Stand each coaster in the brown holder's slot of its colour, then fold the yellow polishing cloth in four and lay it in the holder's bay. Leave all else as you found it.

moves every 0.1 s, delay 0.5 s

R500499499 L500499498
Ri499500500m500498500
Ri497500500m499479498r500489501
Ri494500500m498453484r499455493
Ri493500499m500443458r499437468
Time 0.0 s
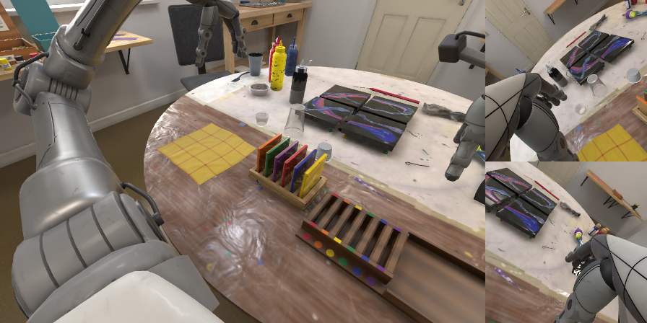C541 R589558319500600500574500567104t509490633i525612635m507613635r489613631e624513233 L489539386500600500425500434104t509510633i525388635m507387635r489387631e408548351 E548540

Rm501460455r500449443
Rm502484469r500478451
Rr501496478
Rm500499493r501500493
Rm500500495r501500497
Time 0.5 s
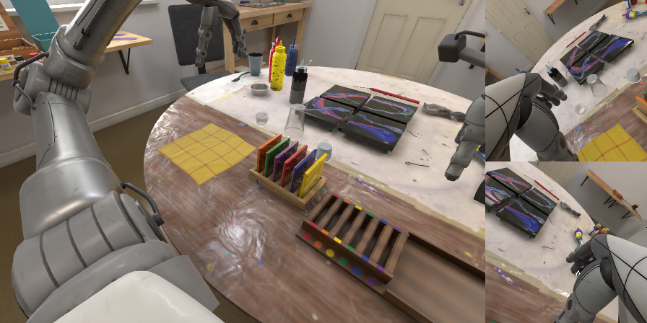C541 R589558319500600499574500567094t509490633i521612635m505587631r488594632e624513233 L490539386500600500425500434104t509510633i525388635m507387635r489387631e408548351 E548540

hold
hold
hold
hold
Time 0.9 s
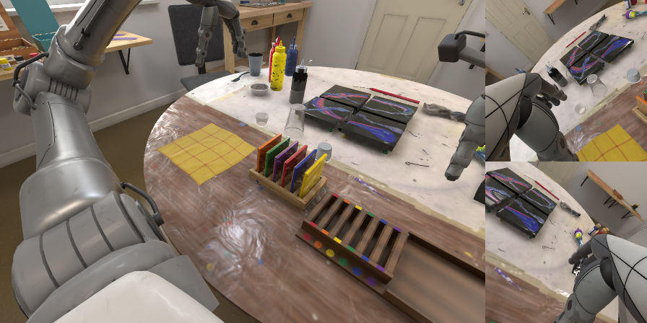C541 R589558319500600500574500567074t509490633i517612634m507547585r488543574e624513233 L490539386500600500425500434104t509510633i525388635m507387635r489387631e408548351 E548540

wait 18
R497500500
R493500502
R488501504
R484502505
R479503507
R476504509501499500500
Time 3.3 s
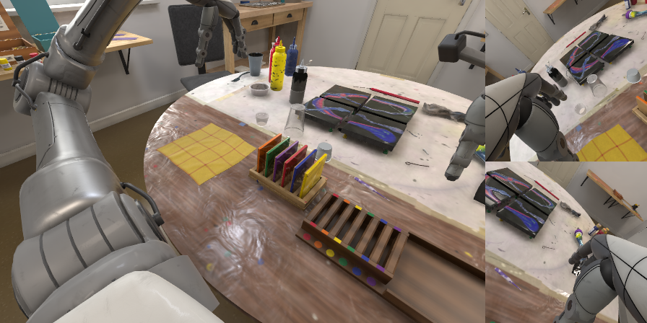C541 R589558319500600500574500567074t509490633i517612634m507547581r489543571e624513233 L490539386500600500425500434104t509510633i525388635m507387635r489387631e408548351 E548540

R472505511
R470505512500499500500
R470505512
R471505511
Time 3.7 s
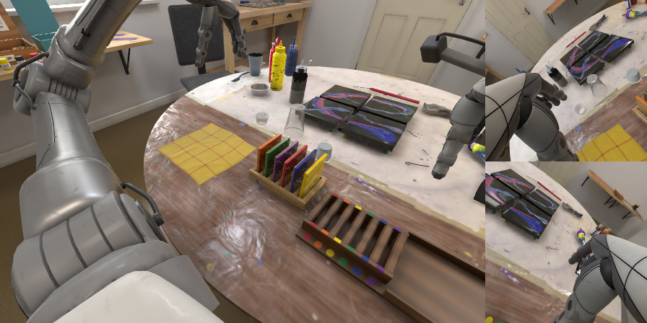C541 R584559321500600499574500567074t509490633i517612634m507547581r489543571e622513237 L490539386500600500425500434104t509510633i525388635m507387635r489387631e408548351 E548540

R470506510501499500500
R470505510
R470503510
R471502510500499500500
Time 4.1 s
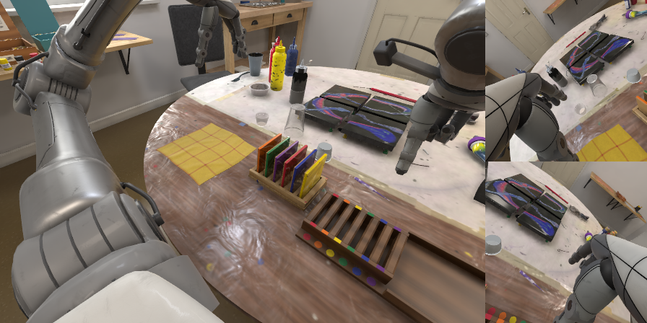C541 R573561326500600500574500568074t509490633i517612634m507547581r489543571e615513246 L490539386500600500425500434104t509510633i525388635m507387635r489387631e408548351 E548540

R471504510
R472506510501499501500
R475511509
R479516508501499500500
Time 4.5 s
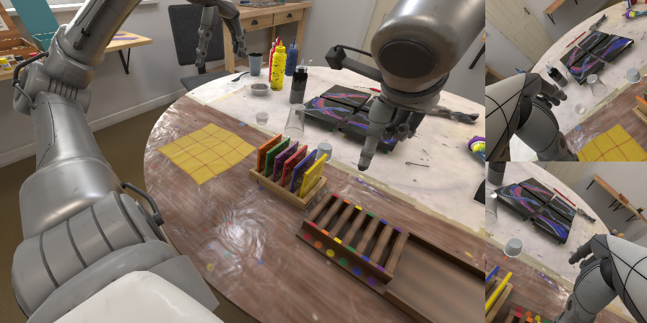C541 R561564331500600500573500568074t509490633i517612634m507547581r489543571e607512255 L490539386500600500425500434104t509510633i525388635m507387635r489387631e408547351 E548540

R485518506
R490516503
R495512501
R498508500
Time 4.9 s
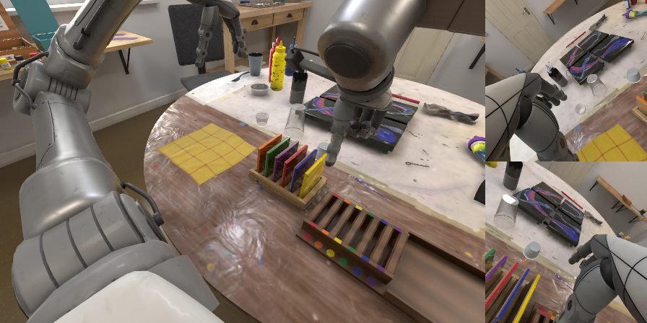C541 R546565337500600499573500569074t509490633i517612634m507547581r489543571e594512264 L487539388500600500425500434104t509510633i525388635m507387635r489387631e405547353 E548540

R500504499
R500501499
hold
hold
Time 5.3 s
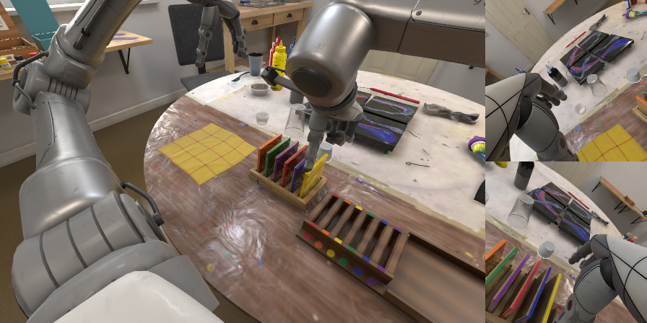C541 R539572340500600500572500569074t509490633i517612634m507547581r489543571e589515269 L487539388500600500425500434104t509510633i525388635m507387635r489387631e406547353 E548540

hold
hold
R500498498
R500498497
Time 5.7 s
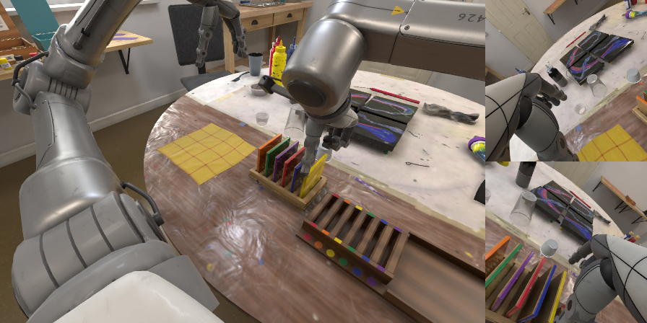C541 R538575341500600500572500569074t509490633i517612634m507547581r489543571e589517269 L487539388500600500425500434104t509510633i525388635m507387635r489387631e405547353 E548540

hold
hold
hold
hold
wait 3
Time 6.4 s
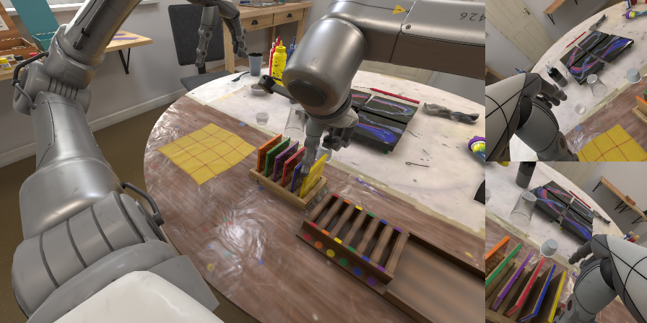C541 R538575341500600500572500569074t509490633i517612634m507547581r489543571e589516269 L487539388500600500425500434104t509510633i525388635m507387635r489387631e405547353 E548540

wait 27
R500500498
R500503498
R500505498
R499505498
R499505498
R499505499
R499505499
R499505499
R499505498
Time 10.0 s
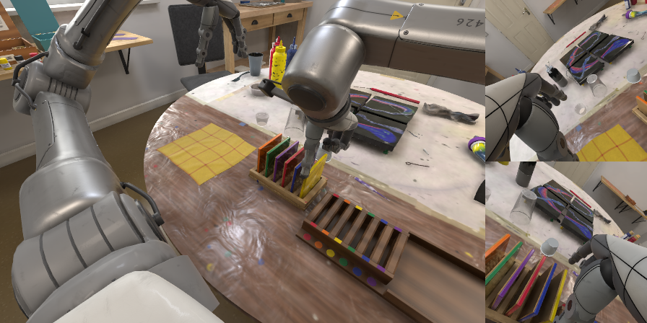C541 R538576340500600500572500569074t509490633i517612634m507547581r489543571e589517269 L487539388500600500425500434104t509510633i525388635m507387635r489387631e405547353 E548540

R499505498e500509503
R499505499e500509503
R499505500
R499504500
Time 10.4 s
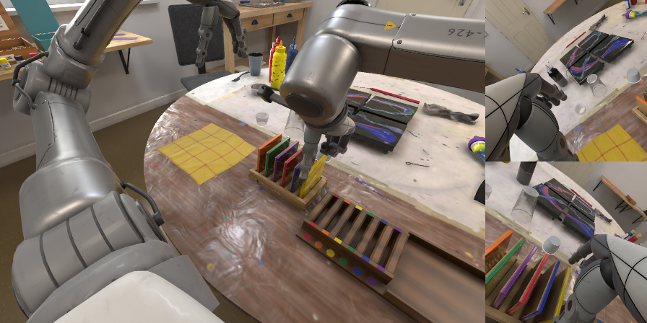C541 R538579340500600500572500569074t509490633i517612634m507547581r489543571e589518270 L487539388500600500425500434104t509510633i525388635m507387635r489387631e405547353 E548540

R500502499
hold
hold
R500499499
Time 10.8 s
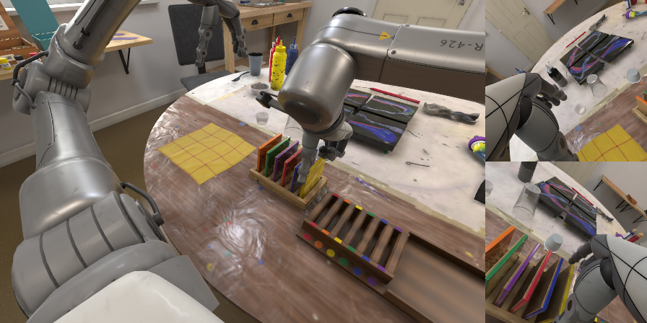C541 R538581340500600500572500569074t509490633i517612634m507547581r489543571e589521271 L487539388500600500425500434104t509510633i525388635m507387635r489387631e405547353 E548540

hold
hold
hold
hold
hold
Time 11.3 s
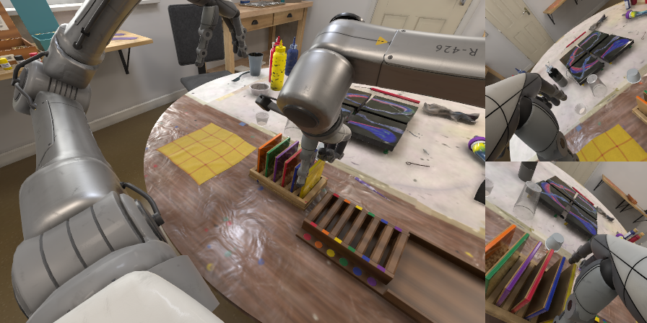C541 R538582341500600500572500569074t509490633i517612634m507547581r489543571e589521271 L487539388500600500425500434104t509510633i525388635m507387635r489387631e406547353 E548540

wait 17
Rt500502501i499498501
R501500499t501504501i500493502
Rt501507500i500489501
Rt501509500i500488500
Rt500502501i500499500
R500499499t499506501i500497502m500500498r500500498
R500499498500499500500t498503501i500495503m500500496r500500497
Rt500509501i500489501r500500497
Rt500510501i501487500m500500497r500500497
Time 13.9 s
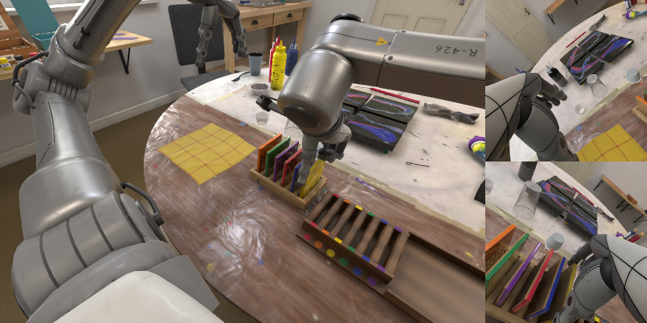C541 R538582341500600500572500569069t509491633i516605636m507547581r489543571e589521271 L487539388500600500425500434104t509510633i525388635m507387635r489387631e406547353 E548540

Rt500512501i500487500m500500497r500500497
R499499499t500513501i500489500m500500497r500500497
Rt500514501i500487501m500500497r500501497
R500498499t500514501i501485501m500500497
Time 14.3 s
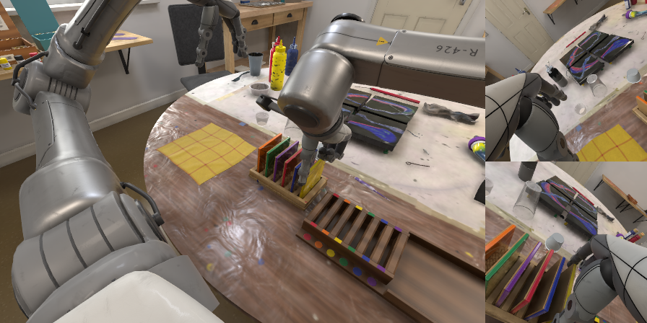C541 R538582341500600500572500570064t510496635i516604636m507547578r489543570e589521271 L487539388500600500425500434104t509510633i525388635m507387635r489387631e406547353 E548540

Rt500515501i501483501m500500497r500501498
Rt500516501i501482500m500500497r500501498
Rt499516501m500501497r500501498
Rt499516501r500501498
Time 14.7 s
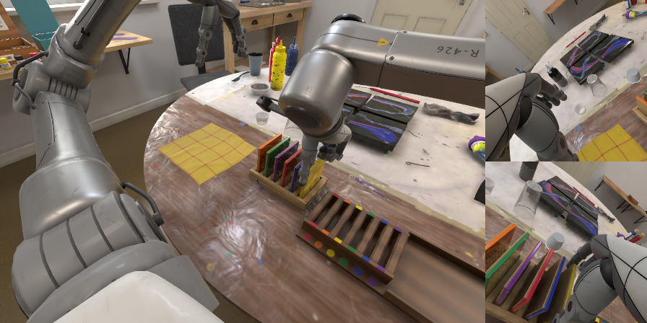C541 R538583341500600500571500570059t510498634i516600636m507547574r489543566e589521271 L487539388500600500425500434104t509510633i525388635m507387635r489387631e406547353 E548540

R500496498t499516501i500483501r500501498
R500494498t499516501m500501499r500501499
R500491499t499516501
R500488500t499516501
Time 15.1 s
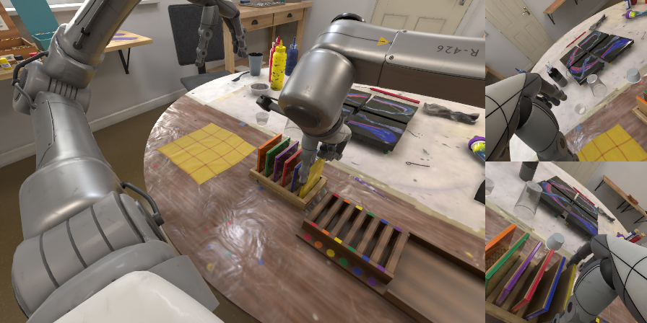C541 R538582341500600500571500570058t510499634i517600636m507547570r489545563e589521271 L487539388500600500425500434104t509510633i525388635m507387635r489387631e406547353 E548540

R500484499t499516501
R500482498t499516501
R502481495t499516501
R504482491t499516501
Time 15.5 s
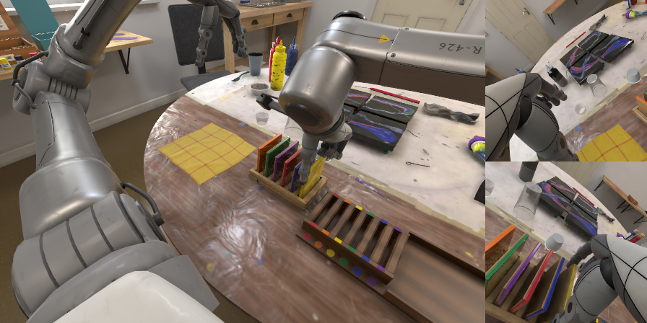C541 R538581340500600500571500570059t510499634i516600636m507548568r489546560e589521271 L487539388500600500425500434104t509510633i525388635m507387635r489387631e405547353 E548540

R507485485t499516501
R509490481t499516501
R509495479t499516501
R508498479t499516501
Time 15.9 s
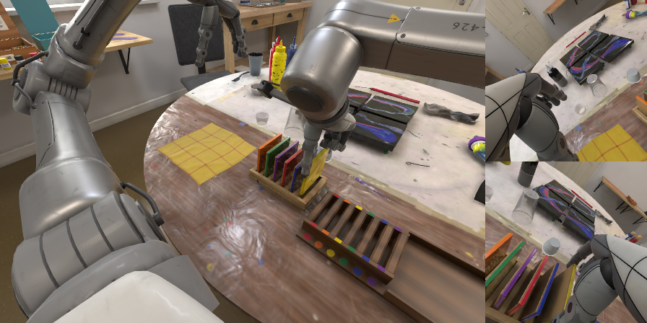C541 R538576341500600500571500570059t510499634i516600636m507549568r489546560e589518270 L487539388500600500425500434104t509510633i525388635m507387635r489387631e406547353 E548540

R509499479t499516501
R509499479t499516501
R508498479t499516501
R508498479t499516501
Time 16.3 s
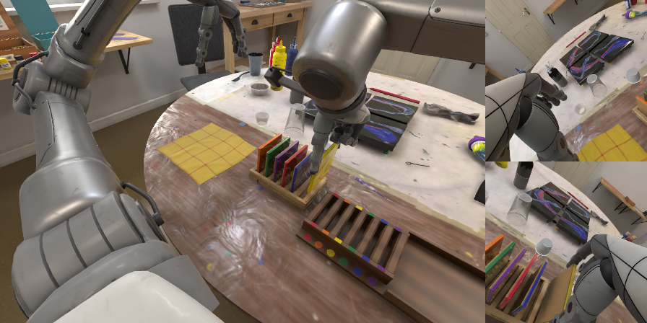C541 R541570335500600500571500570059t510499634i516600636m507549568r489546560e593514266 L487539388500600500425500434104t509510633i525388635m507387635r489387631e406547353 E548540

R508498479t498516501
R509498479t498516501
R509499480t498516501
R508500482t498516501
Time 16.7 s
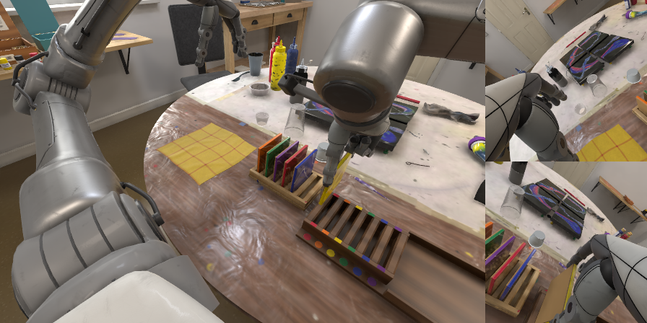C541 R544570327500600501571500570059t510499634i516599636m507549568r489546560e599513261 L487539388500600500425500434104t509510633i525388635m507387635r489387631e405547353 E548540

R505504487t498516501
R503507492t498516501
R502508496t498516501
R500506499t498516501i501483501
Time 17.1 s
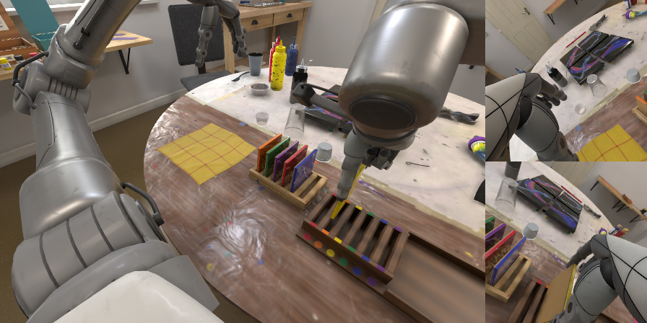C541 R551570317500600500571500570059t510499634i516599636m507549568r489546560e607513255 L490539386500600500425500434104t509510633i525388635m507387635r489387631e408547351 E548540

Rt498516501
Rt498516501
R500499498t498516501
Rt498516501
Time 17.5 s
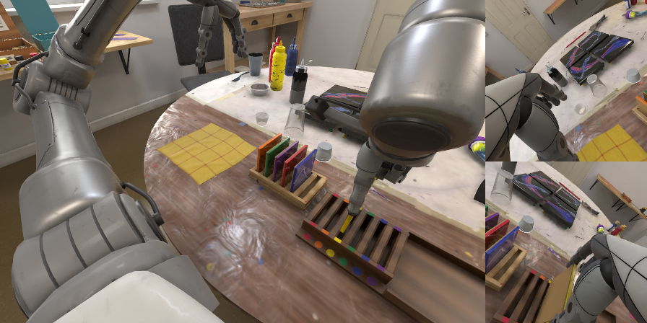C541 R553572312500600500571500570059t510499634i516599636m507549568r489546560e610513252 L490539386500600500425500434104t509510633i525388635m507387635r489387631e408547351 E548540

Rt498516501
Rt498516501
R500500499t498516501
R500503499t498516501
R500505499t498516501
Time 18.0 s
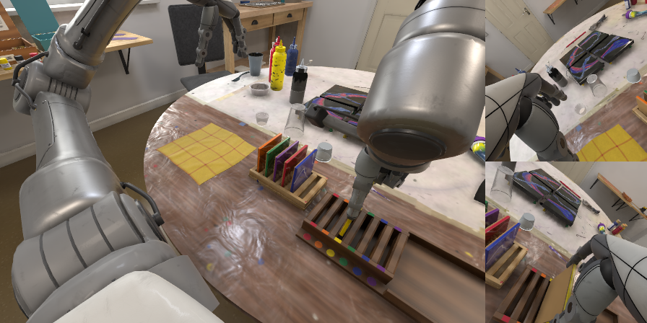C541 R553574312500600500571500570059t510499634i517599636m507549568r489546560e611514252 L490539386500600500425500434104t509510633i525388635m507387635r489387631e408547351 E548540

R500505499t498516501
R500504498t498516501
R499505498t498516501
R499505499t498516501
R500505499t498516501e501508504
R500505498t498516501
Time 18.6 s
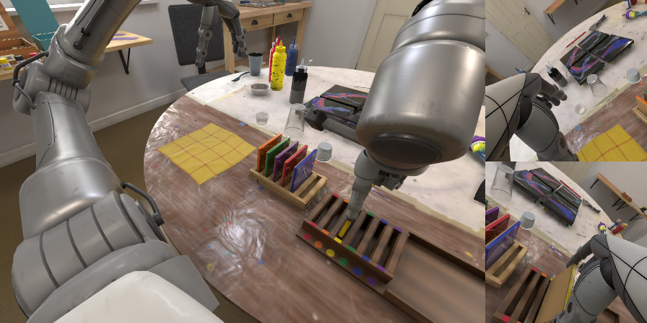C541 R553575312500600500571500570059t510499634i517599636m507549568r489546560e611515252 L490539386500600500425500434104t509510633i525388635m507387635r489387631e408547351 E548540

R500505498t498516501
R500505498t498516501
R501504499t498516501
R501504499t498516501
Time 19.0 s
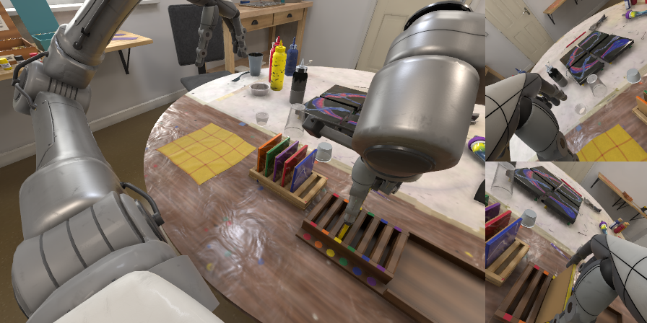C541 R553578312500600500571500570059t510499634i517599636m507549568r489546560e611516253 L490539386500600500425500434104t509510633i525388635m507387635r489387631e408547351 E548540

R501503499t498516501
R500502498t498516501
R500501498t498516501
R500501498t498516501
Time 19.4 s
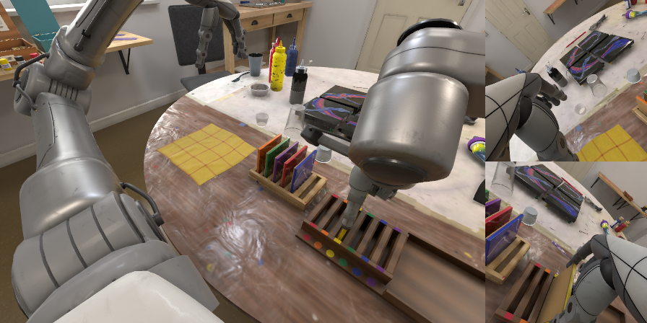C541 R553581312500600500571500570059t510499634i517599636m507549568r489546560e611519254 L490540386500600500425500434104t509510633i525388635m507387635r489387631e408548351 E548540

R500501499t498516501
R500502499t498516501
Rt498516501
R500501498t498516501
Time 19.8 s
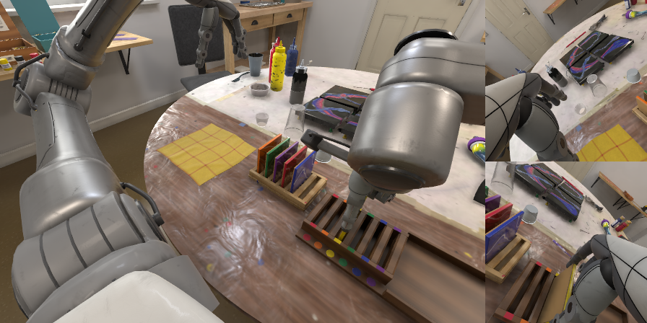C541 R553583312500600500571500570059t510499634i517599636m507549568r489546560e612520254 L490540386500600500425500434104t509510633i525388635m507387635r489387631e408548351 E548540

R500499498t498516501
Rt498516501
R500499499t498516501
Rt498516501
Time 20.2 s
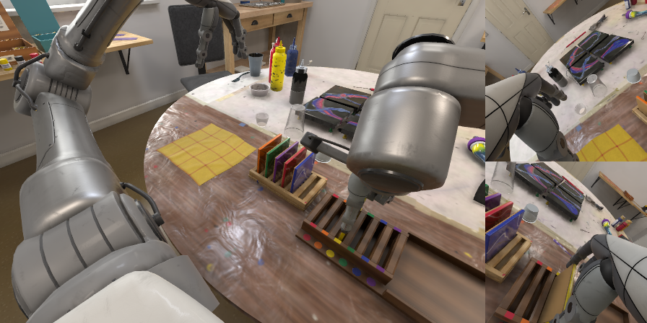C541 R553584312500600500571500570059t510499634i517599636m507549568r489546560e612521254 L490540386500600500425500434104t509510633i525388635m507387635r489387631e408548351 E548540

Rt498516501
Rt498516501
Rt499508501i500492501
Rt500499500i500499500
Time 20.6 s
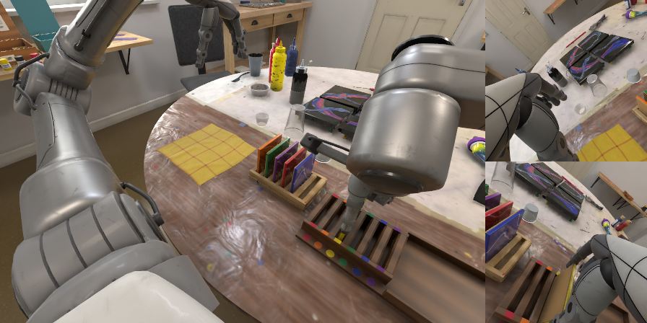C541 R553584312500600500571500570059t510499634i517599636m507549568r489546560e612521254 L490540386500600500425500434104t509510633i525388635m507387635r489387631e408548351 E548540

Ri500501500
hold
Rt500500501i500501500
Rt500499500
Rt499496499i500505500m500500501
Rt499495498i500511498m500499505r500498505
Rt499495499i500509498m500499506r500499506
Ri500504499m500500506r500499506
Rm500500506r500499506
Rm500499505
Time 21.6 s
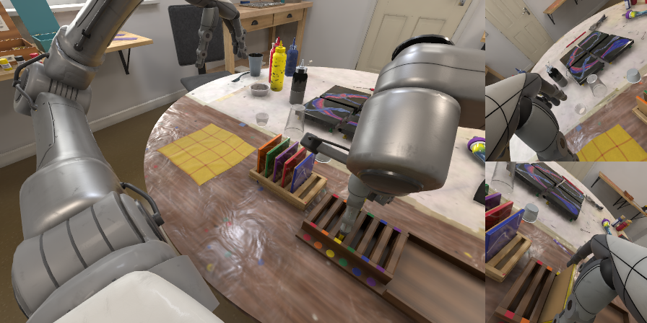C541 R553584312500600500571500570065t510495634i517603636m507549568r489546560e612521254 L490540386500600500425500434104t509510633i525388635m507387635r489387631e408548351 E548540

Rm500499504r500499503
hold
hold
Rm500500501
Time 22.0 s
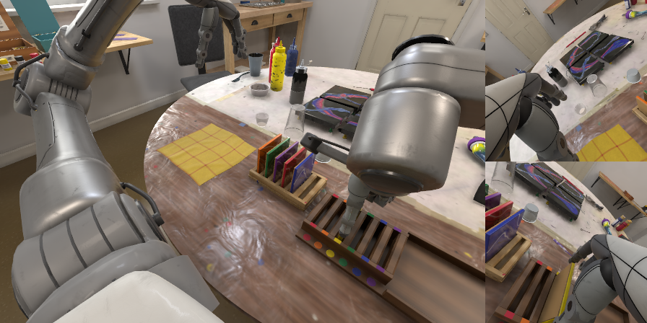C541 R553584312500600500571500570075t509490633i517612634m507548575r489545567e612521254 L490540386500600500425500434104t509510633i525388635m507387635r489387631e408548351 E548540

hold
hold
hold
hold
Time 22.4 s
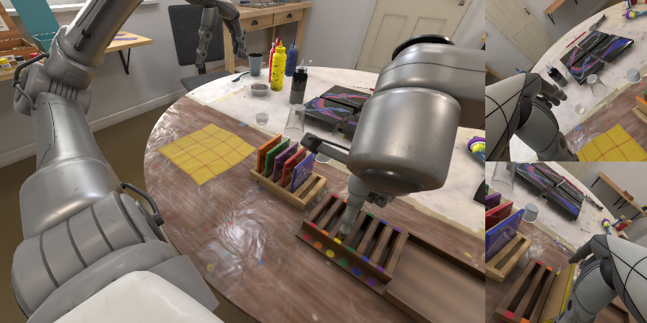C541 R553584312500600500571500570074t509490633i517612634m507547580r489543571e612521254 L490540386500600500425500434104t509510633i525388635m507387635r489387631e408548351 E548540

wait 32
R500498499
R500495499
R500492499
R499489499
R499484499
R499481500
R498479503
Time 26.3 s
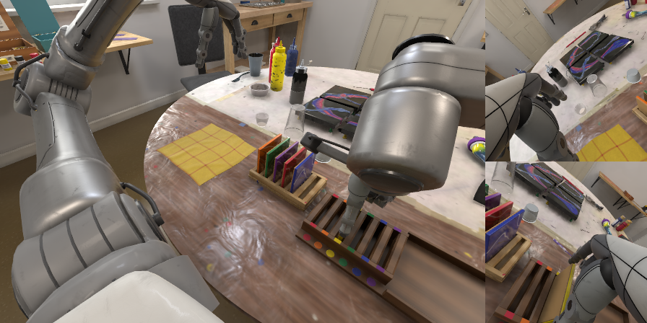C541 R553583312500600500571500570074t509490633i517612634m507547580r489543571e612521254 L490540386500600500425500434104t509510633i525388635m507387635r489387631e408548351 E548540

R496480507
R492485513
R489492517
R489497520
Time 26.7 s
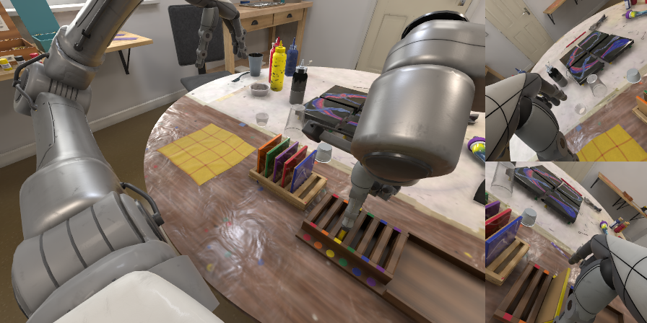C541 R553578312500600500571500570074t509490633i517612634m507547580r489543571e611518253 L490540386500600500425500434104t509510633i525388635m507387635r489387631e408548351 E548540

R489499521
R489499521
R488499521
R488500521
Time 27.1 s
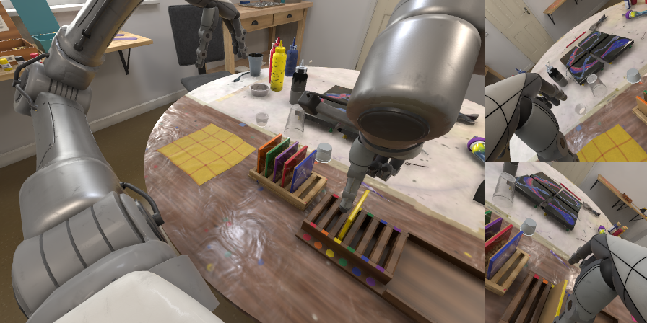C541 R551571316500600500571500570074t509490633i517612634m507547580r489543571e608514254 L490540386500600500425500434104t509510633i525388635m507387635r489387631e408548351 E548540

R489500520
R490500520
R489499519
R488501519
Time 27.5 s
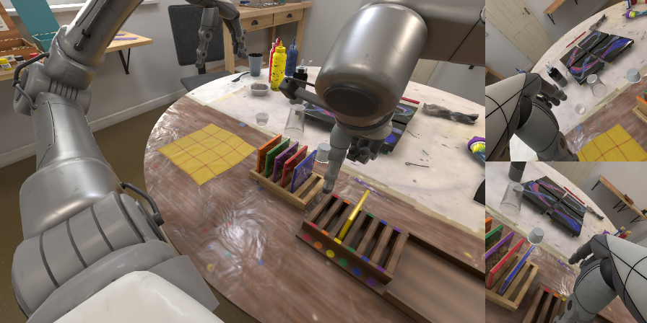C541 R546571326500600499571501570074t509490633i517612634m507547580r489543571e602514260 L490540386500600500425500434104t509510633i525388635m507387635r489387631e408548351 E548540

R489503519
R492510515
R495516510
R497518505
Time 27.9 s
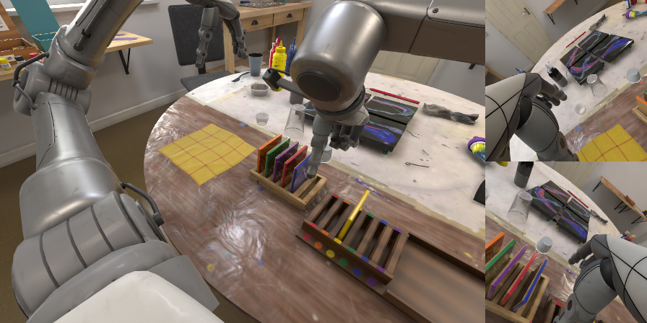C541 R539571336500600499571501570074t509490633i517612634m507547580r489543571e592514267 L487539388500600500425500434104t509510633i525388635m507387635r489387631e405547353 E548540

R499517501
R499515499
R499513498
R499509499
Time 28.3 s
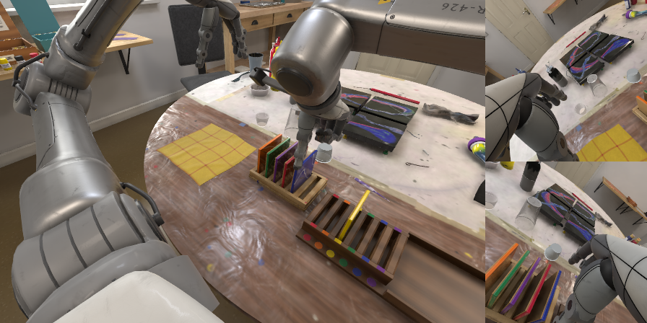C541 R535574344500600499571500570074t509490633i517612634m507547580r489543571e585516271 L487539388500600500425500434104t509510633i525388635m507387635r489387631e406547353 E548540

R500505499e500509503
Re500507502
R500500498
hold
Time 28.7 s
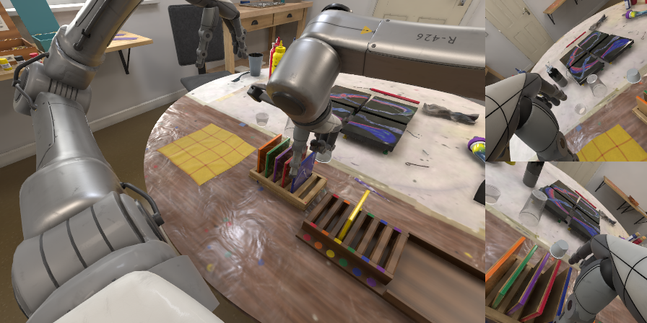C541 R534580345500600500571500570074t509490633i517612634m507547580r489543571e584520273 L487539388500600500425500434104t509510633i525388635m507387635r489387631e405547353 E548540

hold
hold
hold
Rt500501500
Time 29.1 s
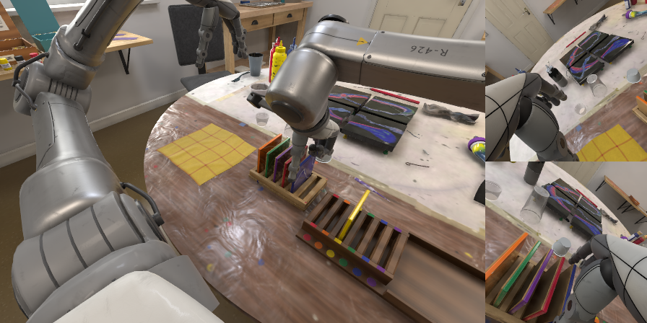C541 R534583345500600500571500570074t509489633i517612634m507547580r489543571e585522274 L487539388500600500425500434104t509510633i525388635m507387635r489387631e406547353 E548540

hold
hold
hold
Rt500499500
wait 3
R500498498t501504501i500498501
R500496498t500501500i499494501
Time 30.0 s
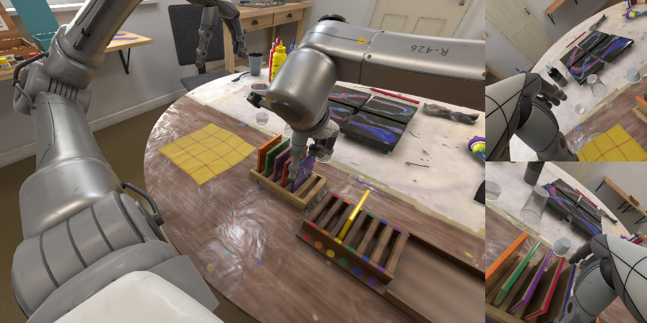C541 R534583345500600500571500570073t509490633i517612634m507547580r489543571e585522274 L487539388500600500425500434104t509510633i525388635m507387635r489387631e406547353 E548540

Ri500491501
Ri500490500
Rt500507502i500502500m500500499
Rt500514503i500497501m500500497r500500498
Rt501522502i500488502m500500496r500500497
